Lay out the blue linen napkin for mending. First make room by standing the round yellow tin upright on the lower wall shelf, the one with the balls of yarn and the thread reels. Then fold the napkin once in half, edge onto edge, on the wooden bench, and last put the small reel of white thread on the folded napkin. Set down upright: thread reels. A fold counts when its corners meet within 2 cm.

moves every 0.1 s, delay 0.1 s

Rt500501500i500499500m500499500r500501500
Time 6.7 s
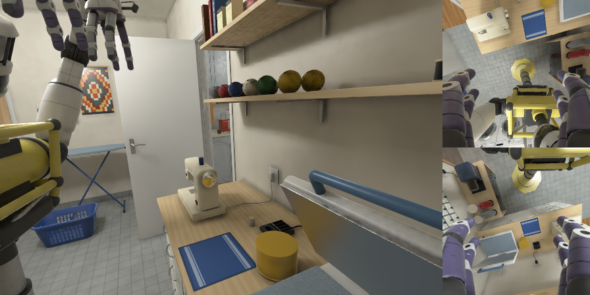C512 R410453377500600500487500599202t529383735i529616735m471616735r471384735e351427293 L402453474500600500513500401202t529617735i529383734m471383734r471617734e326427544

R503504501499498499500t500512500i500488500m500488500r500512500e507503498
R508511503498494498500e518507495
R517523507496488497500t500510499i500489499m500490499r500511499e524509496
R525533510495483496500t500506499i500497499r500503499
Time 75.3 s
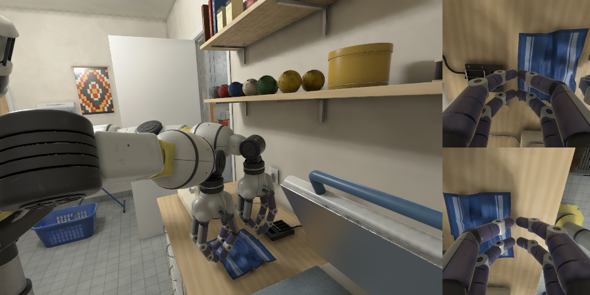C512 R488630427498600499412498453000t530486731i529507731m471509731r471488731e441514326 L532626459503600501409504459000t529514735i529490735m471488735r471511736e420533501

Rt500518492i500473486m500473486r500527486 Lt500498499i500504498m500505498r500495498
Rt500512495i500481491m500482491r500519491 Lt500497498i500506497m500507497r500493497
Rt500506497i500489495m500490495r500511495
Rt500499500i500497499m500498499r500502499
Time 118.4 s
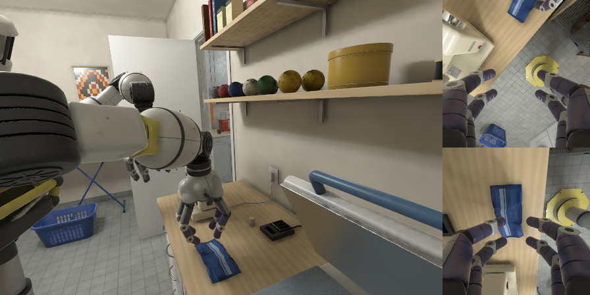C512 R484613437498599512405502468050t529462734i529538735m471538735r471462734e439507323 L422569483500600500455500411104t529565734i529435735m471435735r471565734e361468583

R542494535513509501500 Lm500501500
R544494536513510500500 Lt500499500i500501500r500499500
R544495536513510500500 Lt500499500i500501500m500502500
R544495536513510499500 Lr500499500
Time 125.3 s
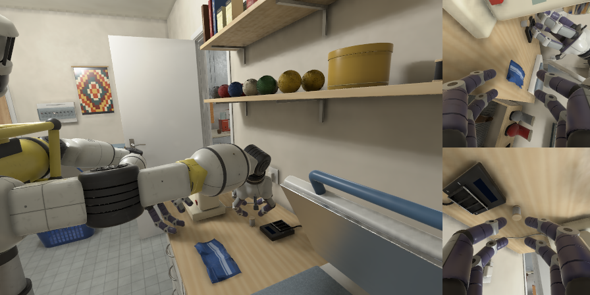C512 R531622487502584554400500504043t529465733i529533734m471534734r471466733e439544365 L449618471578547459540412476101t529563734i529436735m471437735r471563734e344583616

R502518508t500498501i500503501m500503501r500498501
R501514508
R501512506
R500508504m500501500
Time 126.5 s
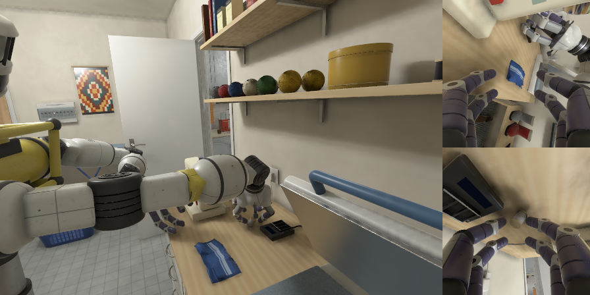C512 R531632491502584554400500504046t529464735i529536735m471536735r471465734e437550373 L449618471578547459540412476101t529563734i529436735m471437735r471563734e344583616

hold
R498500500
R496500499
R495500498
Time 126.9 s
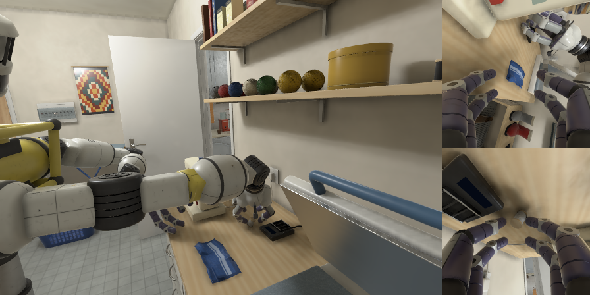C512 R531632491502584554400500504046t529464735i529536735m471536735r471465734e437550373 L449618471578547459540412476101t529563734i529436735m471437735r471563734e344583616

R495500498
R494500499
R495500499
R495499499
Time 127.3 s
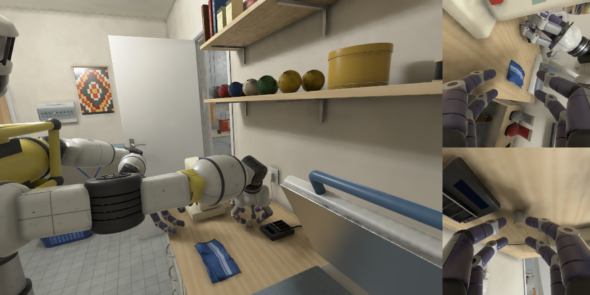C512 R529632491503584554400500504046t529464735i529536735m471536735r471465734e439549367 L449618471578547459540412476101t529563734i529436735m471437735r471563734e343583616

R495500499
R497500499
hold
hold
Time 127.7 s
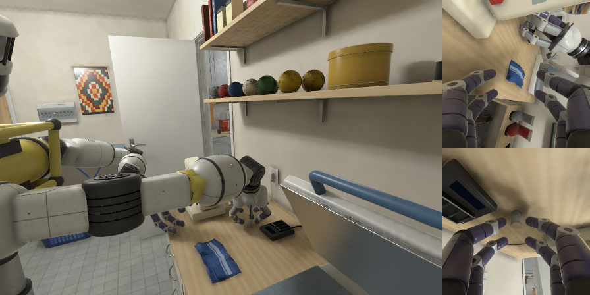C512 R527632490503584554400500504046t529464735i529536735m471536735r471465734e440548364 L449618471578547459540412476101t529563734i529436735m471437735r471563734e343583617

hold
Rt500505500i500495500m500495500r500504500
hold
Rt500506500i500495500m500495500r500505500
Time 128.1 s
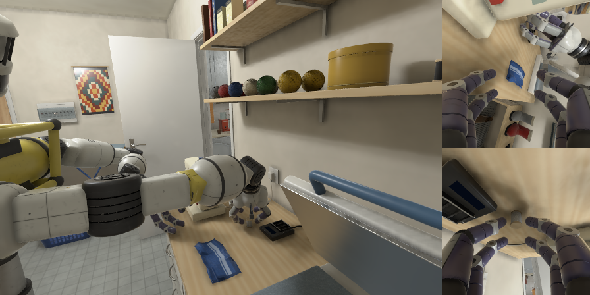C512 R527632490502584554400500504041t529467735i529534735m471534735r471466734e439548364 L449618471578547459540412476101t529563734i529436735m471437735r471563734e344583616

Rt500505500i500495500m500495500r500504500
Rt500505500i500495500m500495500r500504500
Rt500505500i500495500m500495500r500504500
Rt500505500i500495500m500495500r500504500
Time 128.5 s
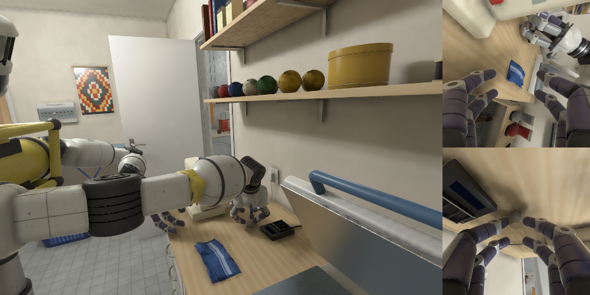C512 R527632490502584554400500504029t529473735i529528735m471528735r471472734e440548364 L449618471578547459540412476101t529563734i529436735m471437735r471563734e344583616

Rt500501500i500499500m500495500r500504500
Rm500495500r500504500
Ri500500499m500495500r500504500
Rm500495500r500504500
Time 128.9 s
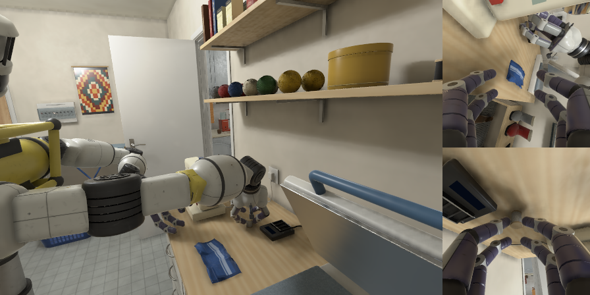C512 R527632490502584554400500504027t529474735i529527735m471522735r471476734e440548364 L449618471578547459540412476101t529563734i529436735m471437735r471563734e344583616

Rm500495500r500504500
Rm500495500r500504500
Rm500495500r500504500
Rm500495500r500504500
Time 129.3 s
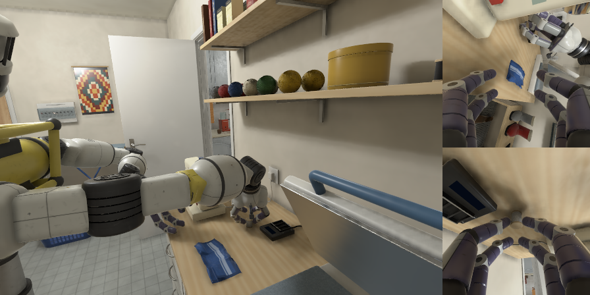C512 R527632490502584554400500504028t529474735i529528735m471516735r471481734e440548364 L449618471578547459540412476101t529563734i529436735m471437735r471563734e344583616

Rm500495500r500504500
Rm500495500r500505500
Rm500497500r500505500
Rr500505500
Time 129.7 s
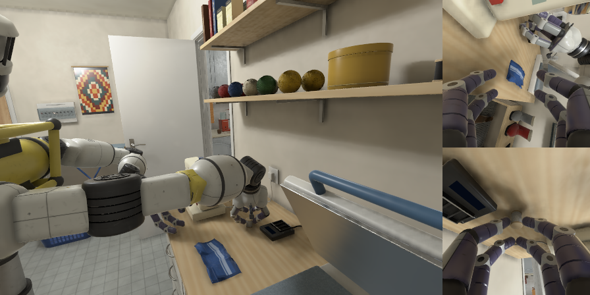C512 R527632490502584554400500504028t529474735i529528735m471510735r471485734e440548364 L449618471578547459540412476101t529563734i529436735m471437735r471563734e344583616

Rt500502499i500498500m500497499r500501499
Rt500505498i500494498m500493497r500505497
Rt500508497i500490497m500489495r500509496
R499499499t500508497i500489496m500489495r500511496
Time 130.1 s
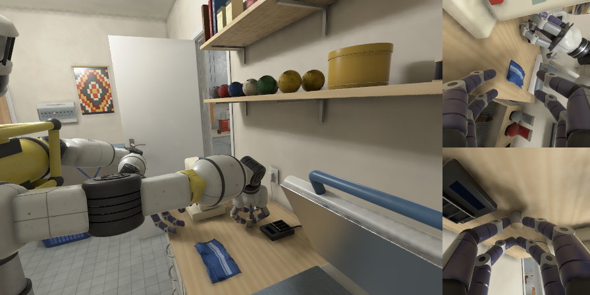C512 R527632490502584554400500504026t529475734i529527735m471509735r471487734e440548364 L449618471578547459540412476101t529563734i529436735m471437735r471563734e344583616

R498492498r500510496e502490495
R497483496t500507498
R494473492500501500500
R490470486500502500500
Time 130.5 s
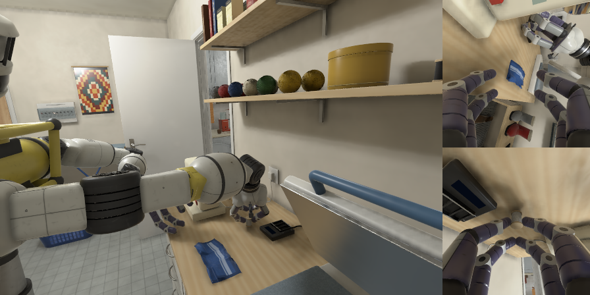C512 R526627489503584555400500504024t529476734i529526734m471509734r471488734e441542359 L449618471578547459540412476101t529563734i529436735m471437735r471563734e343583617

R487475480500507500500
R483485476500512501500
R479493473500516502500
R477496469500517502500
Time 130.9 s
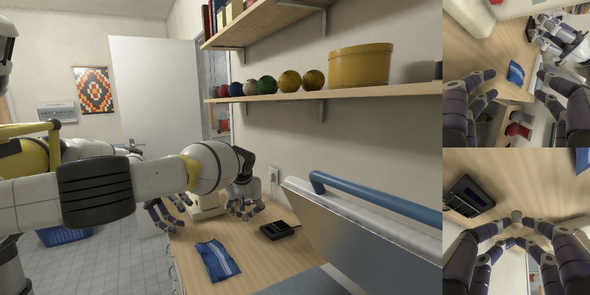C512 R521619482510584554401502516024t529476734i529526734m471509734r471488734e443531344 L449618471578547459540412476101t529563734i529436735m471437735r471563734e343583617

R476496468500517502500
R476496467500517502500
R476496467500517502500
R476497467499517502500
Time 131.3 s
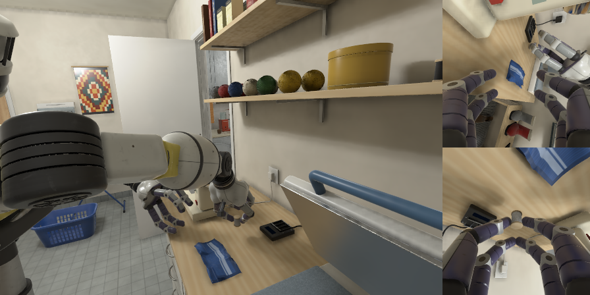C512 R511617468525583550410501544024t529476734i529526734m471509734r471488734e438506325 L449618471578547459540412476101t529563734i529436735m471437735r471563734e343583617

R476497468498517502500
R477498469498517502500e485464494
R478500470498517502500e491482486
R480504472498516502500e499501480 L501500499
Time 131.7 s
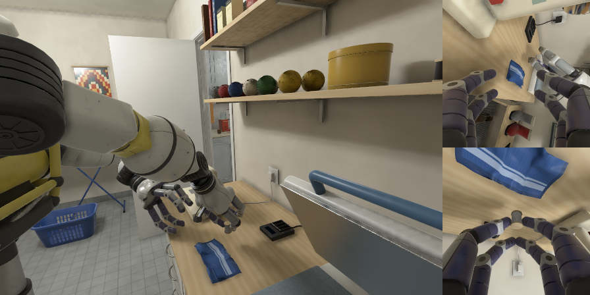C512 R502616454537583543424500565024t529476734i529526734m471509734r471488734e432489321 L449618471578547459540412476101t529563734i529436735m471437735r471563734e343583617

R484506477498514502500e503512481
R486508482498512502500e506518484
R488510485499511501500e507521487
R489512486499511501500e508523488
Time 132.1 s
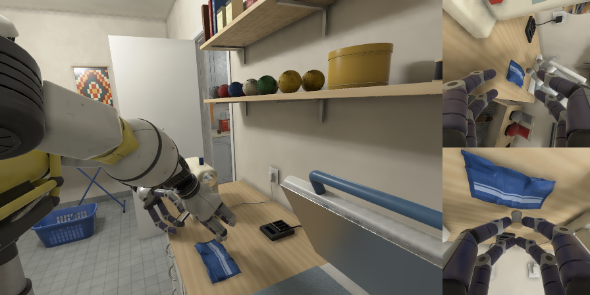C512 R495618444543583534439500579024t529476734i529526734m471509734r471488734e433494313 L450618471578547459540412476101t529563734i529436735m471437735r471563734e344583616

R491513487499510501500e508524491
R494511491499508500500e506518493
R497507495500505500500e504512497
Re502505500
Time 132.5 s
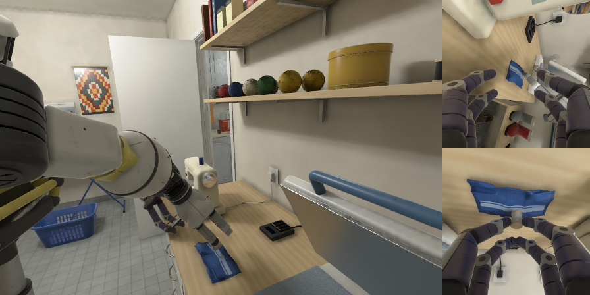C512 R492623439547584528450500586024t529476734i529526734m471509734r471488734e436502310 L450618471578547459540412476101t529563734i529436735m471437735r471563734e344583616

R501500500
hold
R500501500
R498506499e503512497
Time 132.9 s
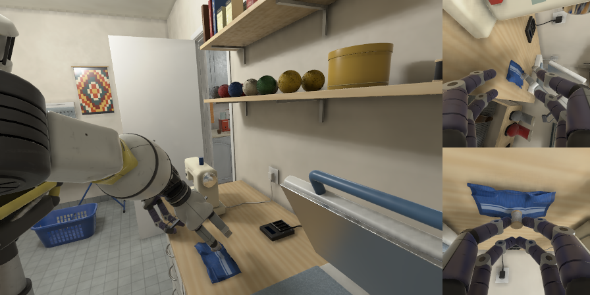C512 R492623438547584527450500587024t529476734i529526734m471509734r471488734e436502310 L450618471578547459540412476101t529563734i529436735m471437735r471563734e344583616

R496513498e506525492
R496517498e507529491 L500500500
R498514499500500500500e506526492
R498511500e505522494
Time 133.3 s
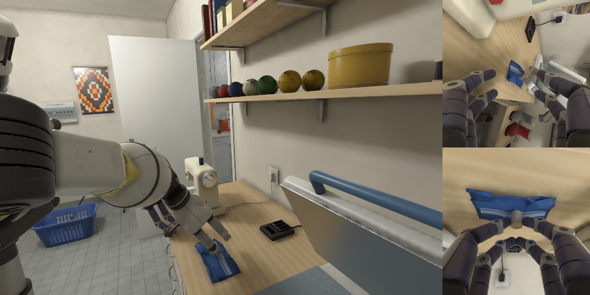C512 R491628438547584527450500587024t529476734i529526734m471509734r471488734e438509308 L450618471578547459540412476101t529563734i529436735m471437735r471563734e344583616

R499510499e504521494
R500506499e502513495
hold
R499500501
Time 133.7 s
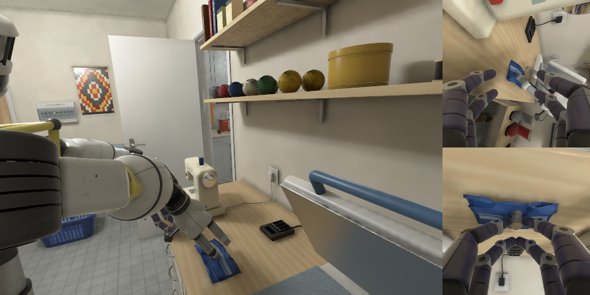C512 R491631437547584527450500587024t529476734i529526734m471509734r471488734e439517306 L450618471578547459540412475101t529563734i529436735m471437735r471563734e344583616

hold
R500501500
hold
Rt500504498i500494498m500494497r500506497
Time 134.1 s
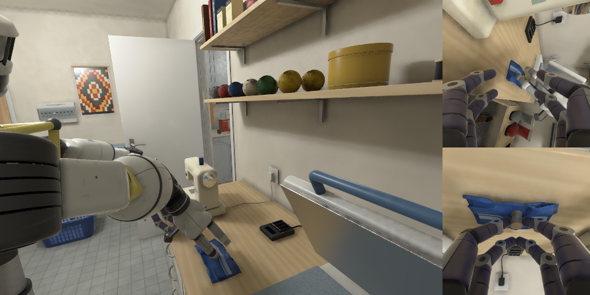C512 R490631438547584527450500587024t529476734i529526734m471509734r471488734e439517306 L449618471578547459540412476101t529563734i529436735m471437735r471563734e344583616

Rt500501500i500499500m500499500r500501500
Rt500498500i500502500m500502500r500498500
Rt500496500i500504500m500504500r500496500
Rt500492500i500508500m500511500r500489500
Rt500481500i500520500m500530500r500474500
Rt500487500i500514500
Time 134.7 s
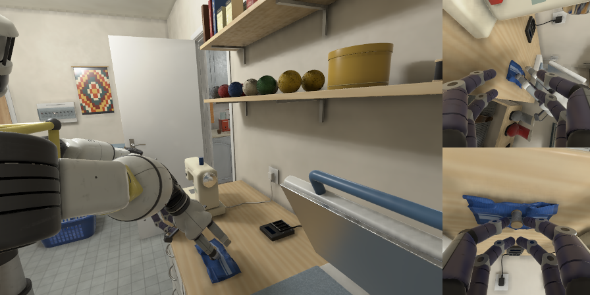C512 R490631438547584527450500587034t529471735i529531734m471514734r471483734e439517306 L450618471578547459540412476101t529563734i529436735m471437735r471563734e344583616

Rt500494500i500506500
Rt500501500i500497500
hold
R499498500e500502497 L499499500501501500500
